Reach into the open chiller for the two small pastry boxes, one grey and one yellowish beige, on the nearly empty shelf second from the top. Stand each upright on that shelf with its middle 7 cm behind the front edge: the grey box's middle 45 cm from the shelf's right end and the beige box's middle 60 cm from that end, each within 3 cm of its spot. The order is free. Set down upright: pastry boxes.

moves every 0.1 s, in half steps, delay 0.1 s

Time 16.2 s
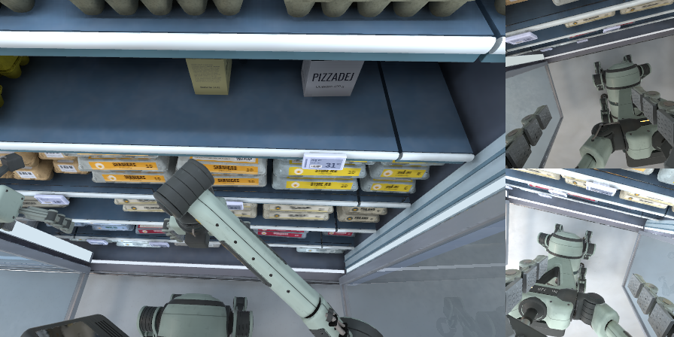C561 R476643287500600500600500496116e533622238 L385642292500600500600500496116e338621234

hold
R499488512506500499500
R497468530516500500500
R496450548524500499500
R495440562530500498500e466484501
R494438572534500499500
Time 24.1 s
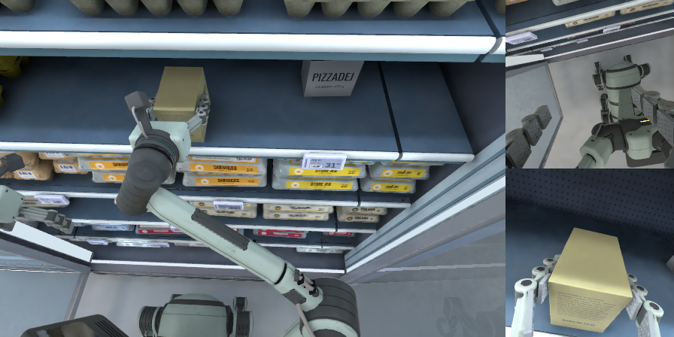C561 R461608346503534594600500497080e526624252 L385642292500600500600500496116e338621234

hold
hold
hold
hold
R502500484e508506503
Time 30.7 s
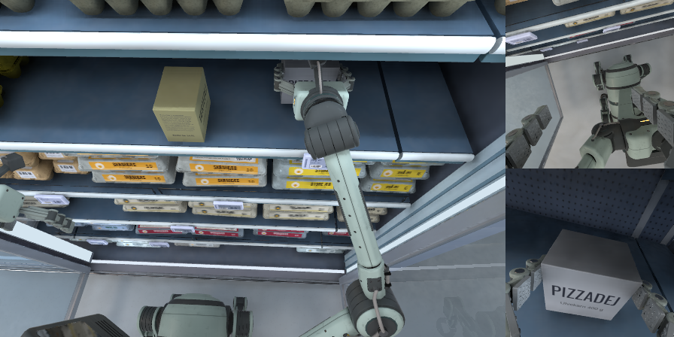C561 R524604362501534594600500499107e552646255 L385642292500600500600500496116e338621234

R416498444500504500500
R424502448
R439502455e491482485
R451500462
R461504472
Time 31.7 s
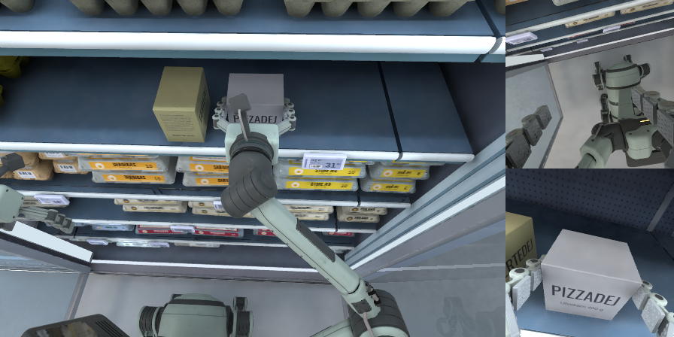C561 R498608345503534594600500497107e550641249 L385642292500600500600500496116e338621234

hold
hold
R500502500500500500514
hold
hold
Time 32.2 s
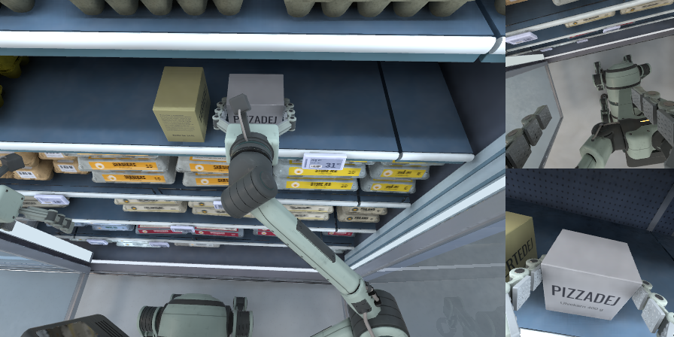C561 R498608344503534594600500497107e550641249 L385642292500600500600500496116e338621234

hold
hold
hold
R501500483
R501500450
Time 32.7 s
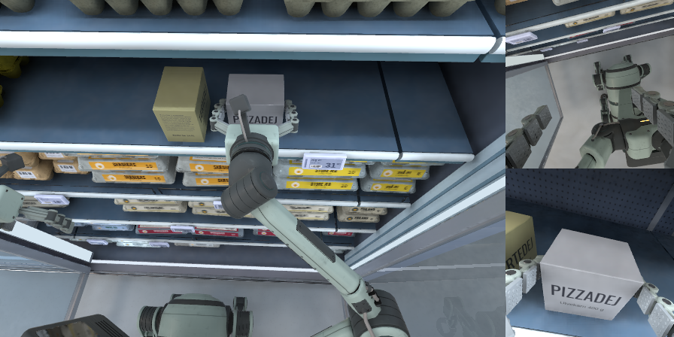C561 R498608344503534594600500497116e550641249 L385642292500600500600500496116e338621234

R501496422
R496494408e517506475
R495494412
R496494428
R497496452
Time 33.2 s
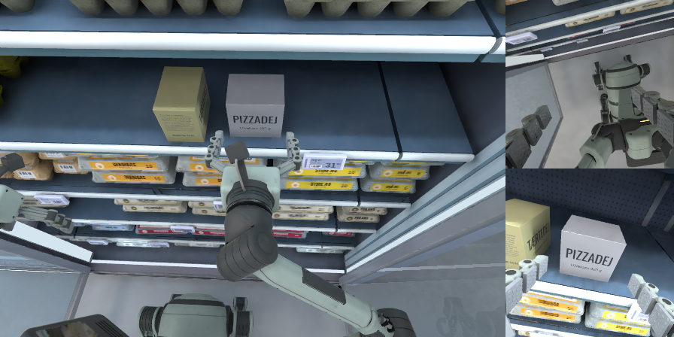C561 R498607323503533594600500497116e555643243 L385642292500600500600500496116e338621234

R498498480
hold
hold
R500500500
hold
hold
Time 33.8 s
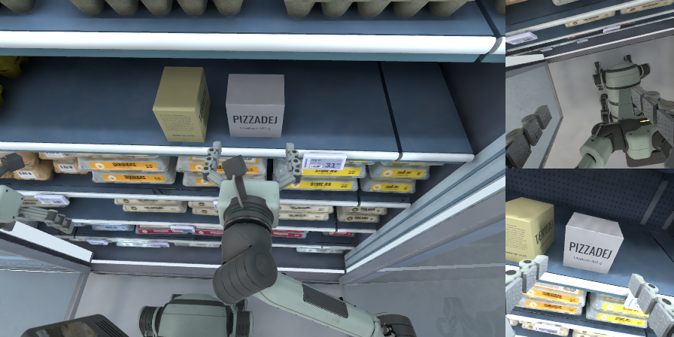C561 R497607318503534594600500497116e556642241 L385642292500600500600500496116e338621234

hold
hold
hold
hold
hold
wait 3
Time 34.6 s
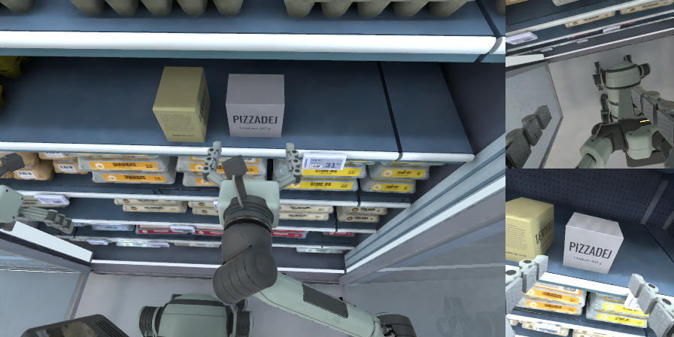C561 R497607318503534594600500497116e556642241 L385642292500600500600500496116e338621234

hold
hold
hold
hold
hold
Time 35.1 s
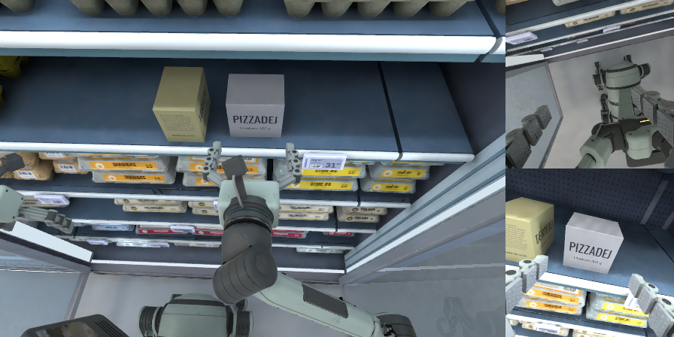C561 R497607318503534594600500497116e556642241 L385642292500600500600500496116e338621234

done
